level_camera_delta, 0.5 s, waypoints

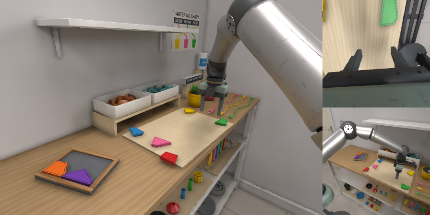R 231 312 785, 0 100 0, 83 0 -56, 68. Base. Camera 401, 1 36 93, 100 -3 0

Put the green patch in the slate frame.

R568536531500520500500
